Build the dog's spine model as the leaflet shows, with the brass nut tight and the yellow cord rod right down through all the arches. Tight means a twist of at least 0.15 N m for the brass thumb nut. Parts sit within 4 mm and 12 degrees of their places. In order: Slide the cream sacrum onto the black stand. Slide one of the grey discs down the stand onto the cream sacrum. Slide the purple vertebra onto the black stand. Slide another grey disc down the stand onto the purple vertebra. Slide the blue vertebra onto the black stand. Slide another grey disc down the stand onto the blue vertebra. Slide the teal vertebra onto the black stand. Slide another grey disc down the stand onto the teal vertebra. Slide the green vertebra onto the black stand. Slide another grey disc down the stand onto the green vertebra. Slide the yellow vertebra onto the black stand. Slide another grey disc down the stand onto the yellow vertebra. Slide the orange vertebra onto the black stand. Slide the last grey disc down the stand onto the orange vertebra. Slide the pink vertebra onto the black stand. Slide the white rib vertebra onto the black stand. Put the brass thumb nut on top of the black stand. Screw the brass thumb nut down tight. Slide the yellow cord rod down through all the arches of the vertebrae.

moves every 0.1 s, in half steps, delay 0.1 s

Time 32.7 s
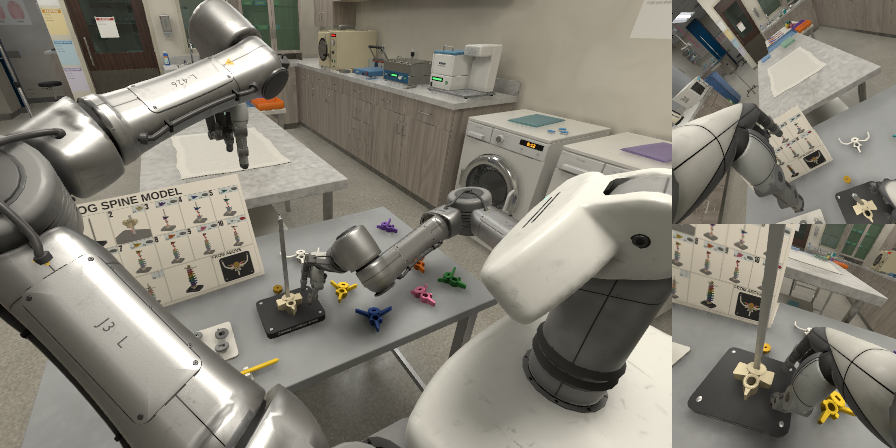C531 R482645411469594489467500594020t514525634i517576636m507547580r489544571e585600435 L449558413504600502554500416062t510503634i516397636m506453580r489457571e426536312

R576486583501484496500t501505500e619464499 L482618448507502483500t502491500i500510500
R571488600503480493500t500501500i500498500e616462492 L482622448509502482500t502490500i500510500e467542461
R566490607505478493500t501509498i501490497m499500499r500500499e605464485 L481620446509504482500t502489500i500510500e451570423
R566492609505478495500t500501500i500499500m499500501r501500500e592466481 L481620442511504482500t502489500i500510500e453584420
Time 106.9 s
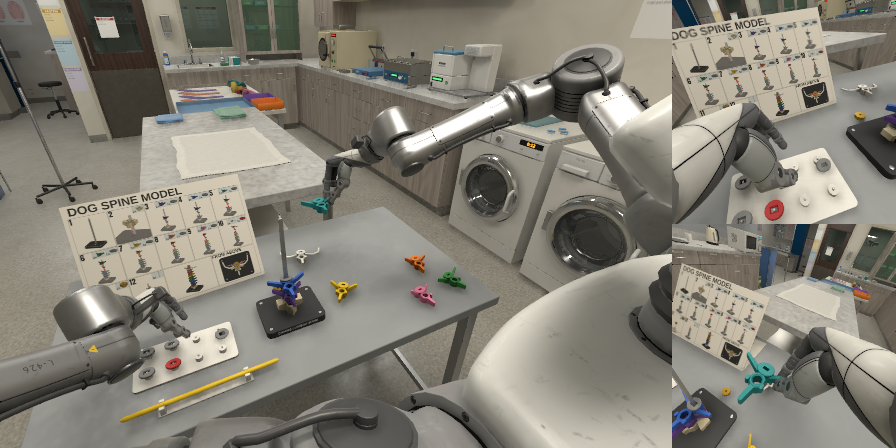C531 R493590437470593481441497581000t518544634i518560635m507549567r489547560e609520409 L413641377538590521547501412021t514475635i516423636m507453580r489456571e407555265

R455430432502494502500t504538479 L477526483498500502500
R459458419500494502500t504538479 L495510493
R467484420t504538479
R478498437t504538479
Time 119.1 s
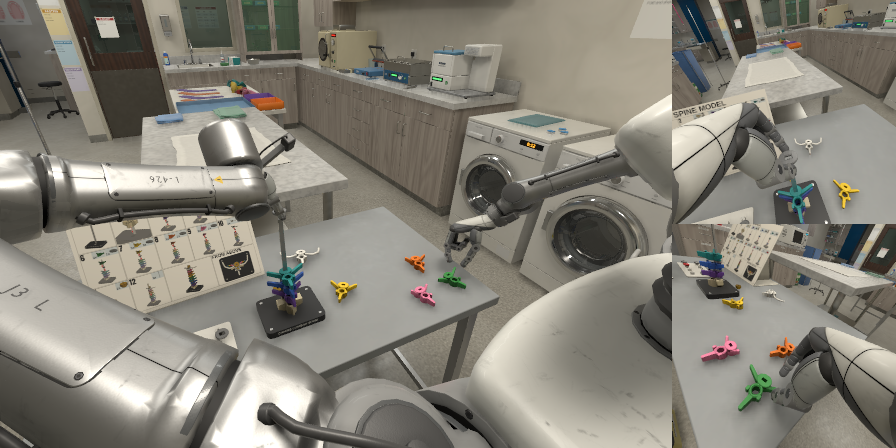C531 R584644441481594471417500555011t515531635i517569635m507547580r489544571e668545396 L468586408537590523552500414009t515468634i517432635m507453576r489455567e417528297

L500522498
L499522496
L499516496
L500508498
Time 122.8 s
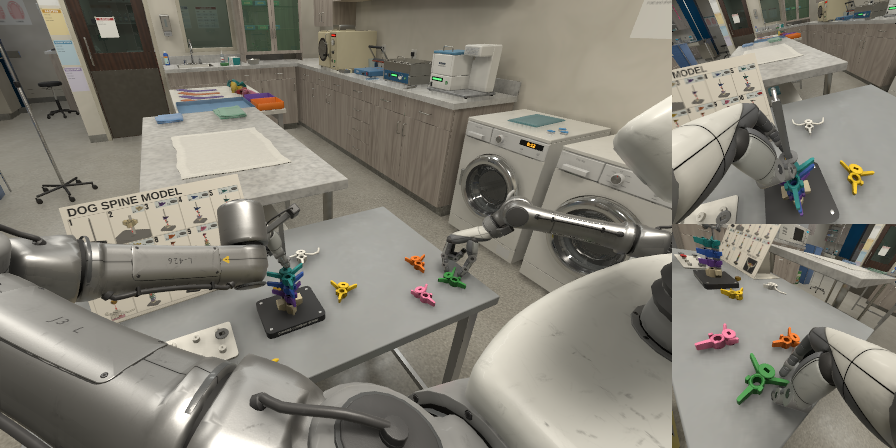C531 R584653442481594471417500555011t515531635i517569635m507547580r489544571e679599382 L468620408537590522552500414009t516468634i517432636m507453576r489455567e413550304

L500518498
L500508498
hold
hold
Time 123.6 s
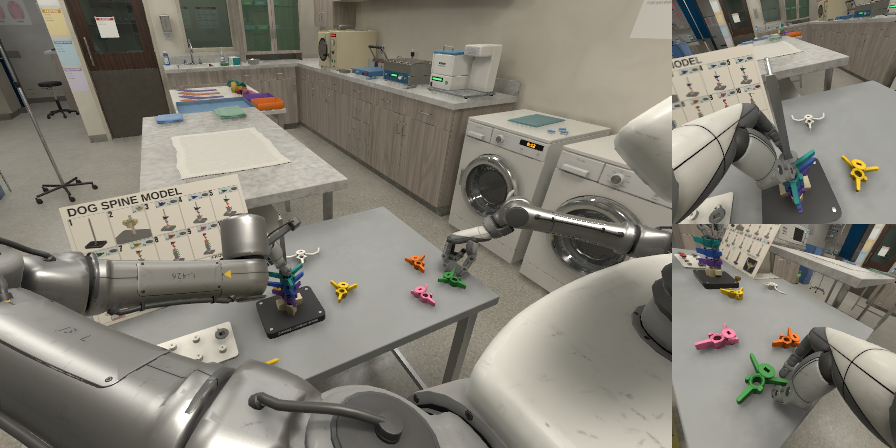C531 R584653442481594471417500555005t516535635i517566636m507547580r489544571e678599382 L468623408537590523552500414010t515468634i517431636m507453575r489455567e413552304

Rt501505500i501495500 Lt500501500i500499500
Rt501505500i501495500 Lt500501500i500499500
Rt501505500i500495500 Lt500503500i500497500
Rt500501499i500498499 Lt499505500i500494500m500500501r500500501
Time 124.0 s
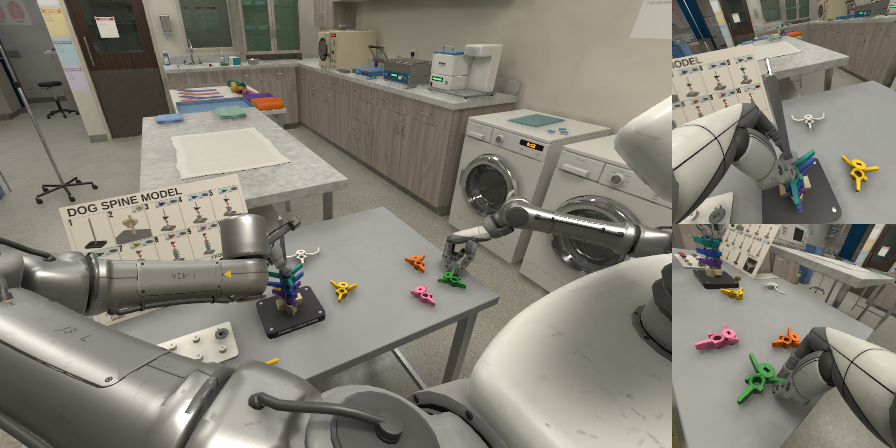C531 R584653442481594471417500555000t517541635i518561636m507547580r489544571e678599382 L468623408537590523552500414013t515470634i517429636m507453576r489455568e413552304

Rt502516494i503483493m500500498r500500498 Lm500500502r500501502
Rt504531485i506469484m500500496r500500497 Lm500500502r500501503
Rt505541477i508462476r500500497 Li499499500m500500502
Rt505540477m500500497r500500497 Lm500500502
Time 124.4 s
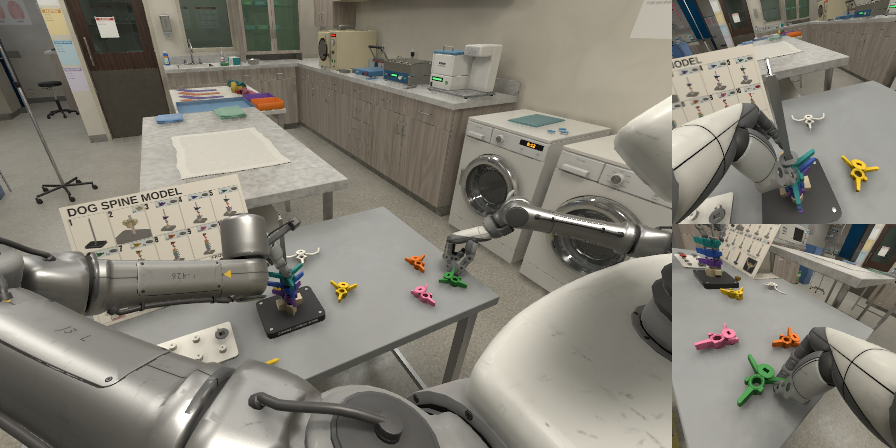C531 R584653442481594471417500555000t517543634i518558635m507547576r489544569e678599382 L468623408537590523552500414019t515474634i517424636m507453579r489456571e413552304

Rt505540478i508462476m500500497r500500497
Rt505539478m500500497r500500497
R500496498t505539478m500500497r500500497
R500486498t505539478m500500497r500501497
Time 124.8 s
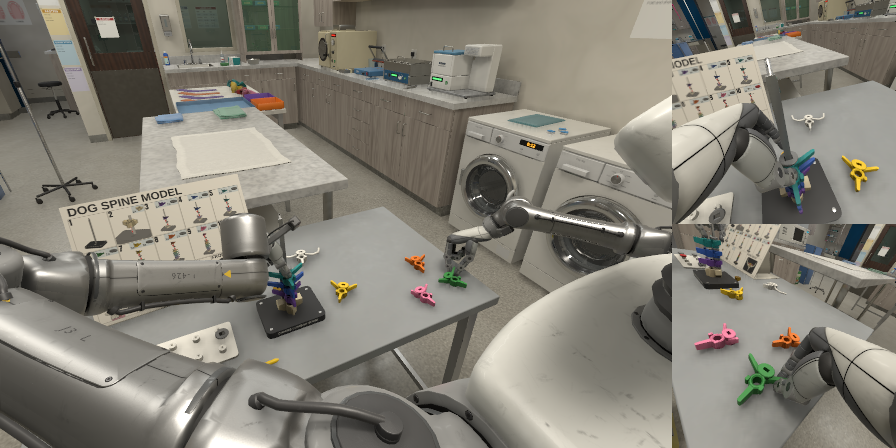C531 R584653442481594471417500555000t517543634i518558635m507547573r489544565e678599382 L468623408537590523552500414019t515474634i516424636m507453580r489456571e413552304

R500476498t505539478m500500497r500501497
R499472496t505539478m500500497r500501497
R499474496t505539478m500501497r500501498 L499500496
R500482498t505539478
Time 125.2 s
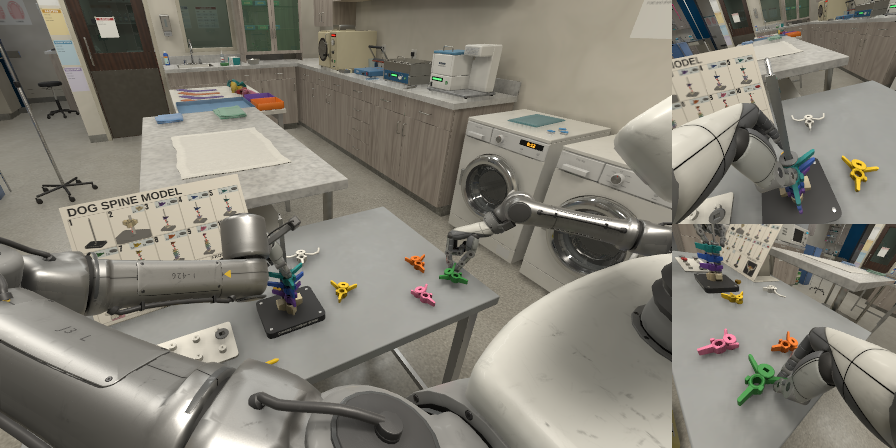C531 R584649441481594472417500555000t517543634i518558635m507548569r489545561e679597382 L468623408537590523552500414019t515474634i516424636m507453580r489456571e413552304

Rt505539478r500501499 Lt500501500
Rt505539478
Rt505539478 Lt500502500
Rt505539478
R500496498t505539478 L500496498
R500480498t505539478 L497480496
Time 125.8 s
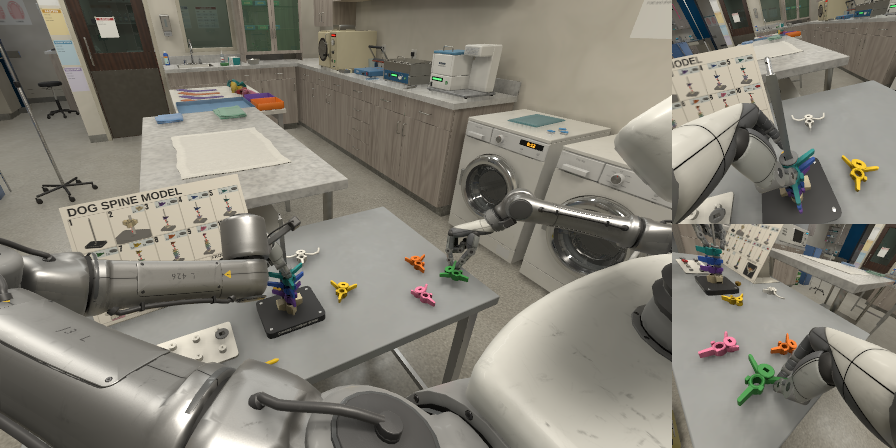C531 R584648441481594471417500555000t517543634i518558635m507548568r489546560e679596383 L468623408537590522552500414019t515474634i516424636m507453580r489456571e413552304

R491458495t505539478 L488462490t500503500
R461438486500502500500t505539478 L453456471t500501500e492460453
R429426477500506500500t505539478 L417464450e485460417
R410424472500508502500t505539478 L393472438502502498500t500499500e486466401
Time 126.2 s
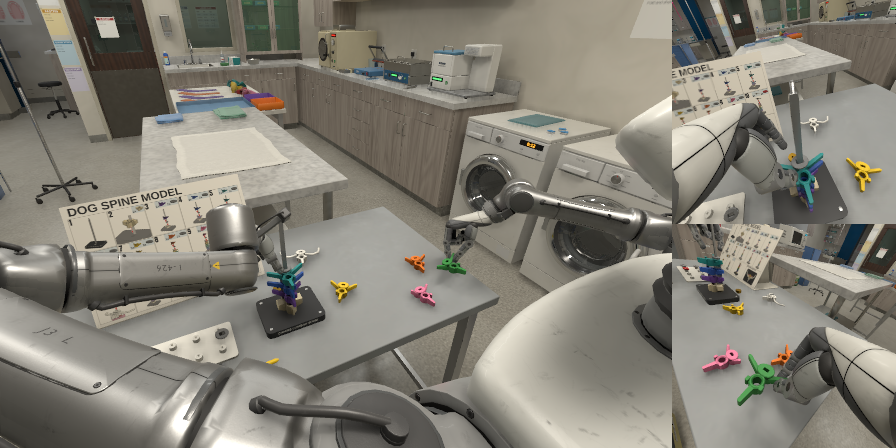C531 R576637439480594472418500557000t517543634i518558635m507548568r489546560e677593386 L459616402536590523552501415021t514476634i516424636m507453580r489456571e411545293

R406426470500508502500t504539478 L387476437
R406430472500508502500t504539478 L387478439500502498500
R406430472500508502500t504539478 L389478441500502498500
R408430470500506502500t504539478 L390478443502502498500
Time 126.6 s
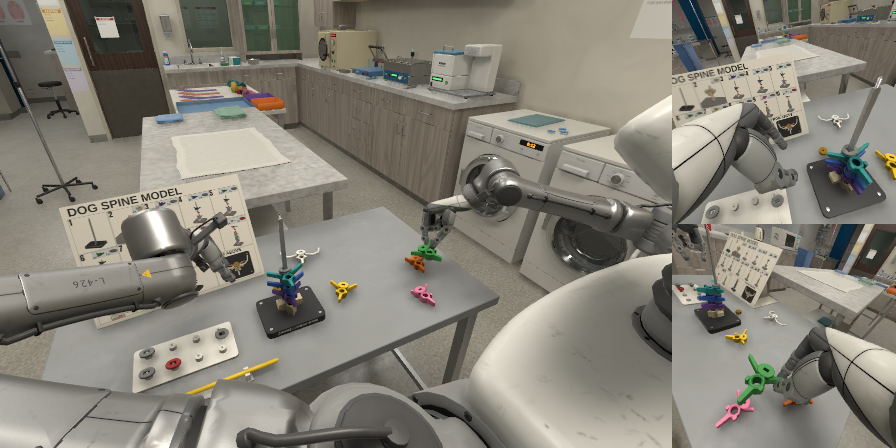C531 R559624434478594473421499561000t517543634i518558635m507548568r489546560e670593393 L438612391538589523551500414021t514475634i516424636m507453580r489456571e410541277

R408430470500506502500t504539478 L389480441502502498500
R408430472501508504500t504539478 L389486441500502498500e512472449
R406430470501508504500t504539478 L394498442500504498500e511480466
R408430472500508502500t504539478i508461475 L414532453e502500488
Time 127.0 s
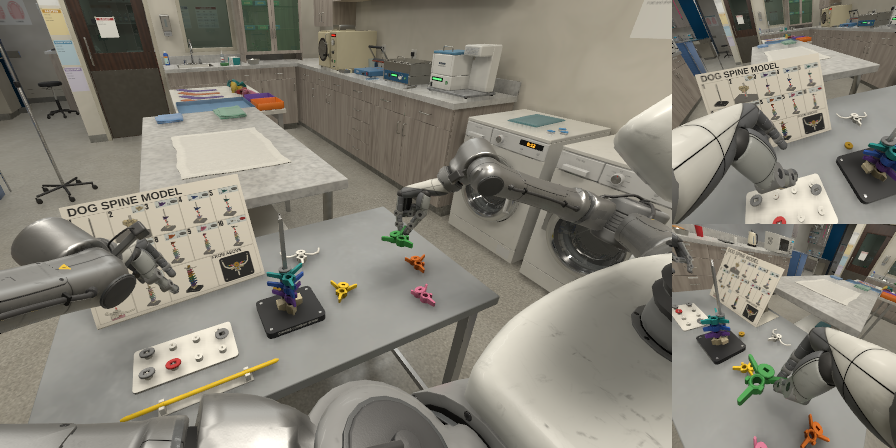C531 R536607428475593475425498566000t517543634i518558635m507548568r489546560e650592406 L412609377541588523549500413021t514475634i516424636m507453580r489456571e413535260

R408432472500508502500t504539478 L438568465500502500500e493516509
R408430472500508502500t504539478 L465598481500502498500e487528532
R408430472500508502500t504539478 L484614490500502498500e485536547
R410430472500508502500t504539478 L484618488500502500500e483552545
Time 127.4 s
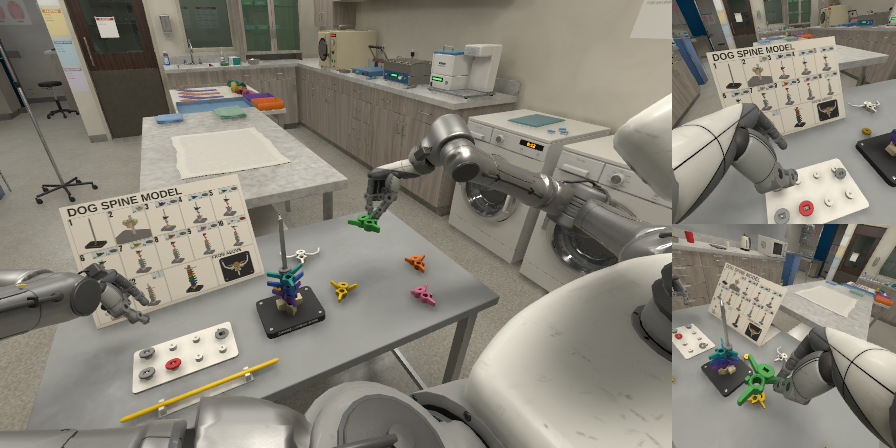C531 R516593422473593476429498571000t517543634i518558635m507548568r489546560e629587415 L402628373543587523547500412021t514475634i516424636m507453580r489456571e410540264

R411430474500508502500t504539478 L475608484502502500500e482570527
R412434471501506504500t504539478 L471580480
R413444473501506504500t504539478 L473546482
R412464484500508502500t504539478 L484516488500500500500
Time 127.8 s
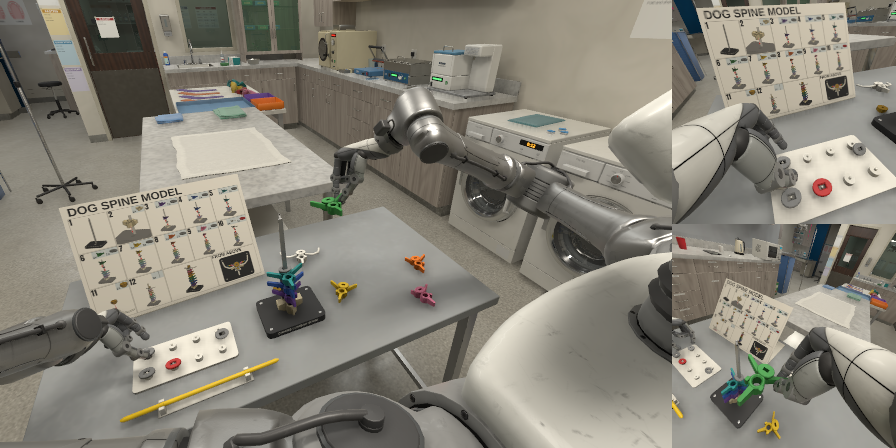C531 R499581417471593477432497574000t517543634i518558635m507548568r489546560e612580418 L397645370544587523546500411021t514475634i516424636m507453580r489456571e408550266

R414486493500508502500t504539478
R431500499t504539478
R453506499503504504500t504539478
R480504499t504539478
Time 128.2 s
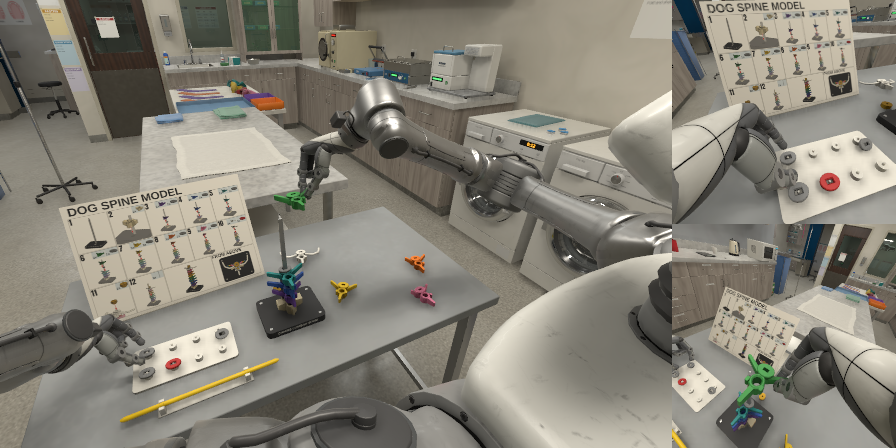C531 R481578416470593478436497577000t517543634i518558635m507548568r489546560e592575417 L395646369545586523546500411021t514475634i516424636m507453580r489456571e408554265

R496500501t504539478
Rt504539478
Rt504539478 L504498499
R504500499500500500500t504539478
Rt504538478
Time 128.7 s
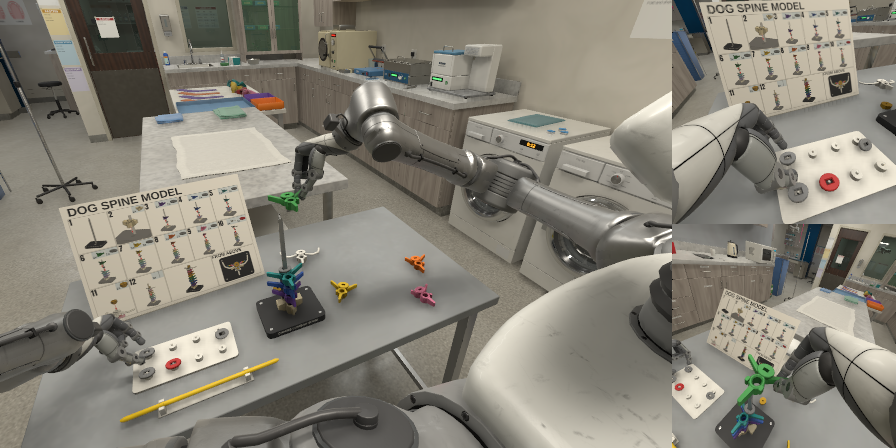C531 R480579416469593479436496577000t517543634i518558635m507548568r489546560e591576417 L396646369544586523546500411021t514475634i516424636m507453580r489456571e408554265

Rt504538478
Rt504538478 L504498501
Rt504538479i508461475
Rt504538479
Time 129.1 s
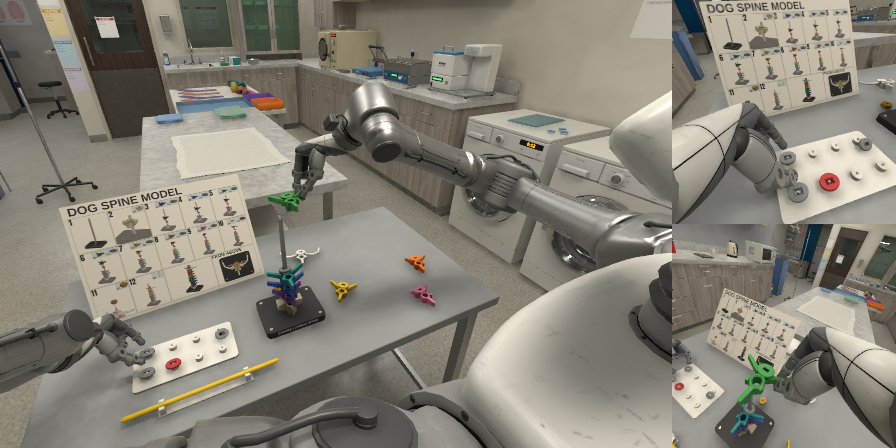C531 R480579416469593479436496577000t517544634i518559635m507548568r489546560e591576417 L396647369544586523546500411021t514475634i516424636m507453580r489456571e408554265

Rt504538479 L504496499
Rt504538479
R497498492t504538479
R485502482t504538479
R480506477500502500500t504538479
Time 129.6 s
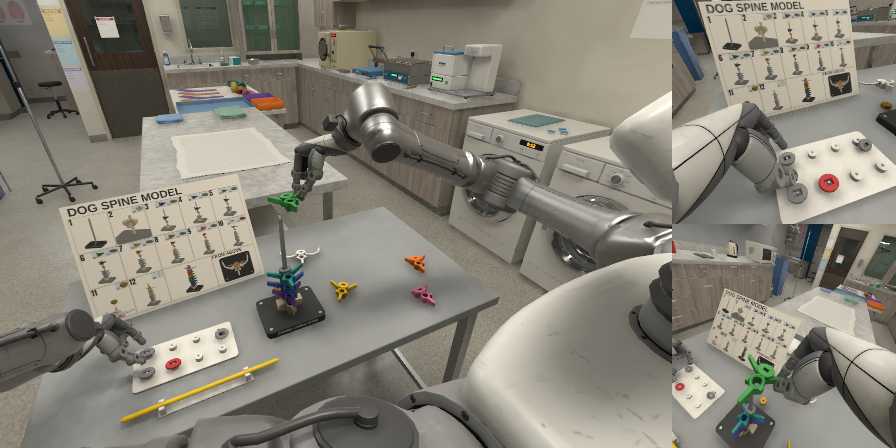C531 R479579415469593479436496577000t517543634i518559635m507548568r489546560e591576417 L396646369544586523546500411021t514475634i516424636m507453580r489456571e408554265

R483510480t504538479
R492516487t504538479
R499520494t504538479
R504522497t504538479
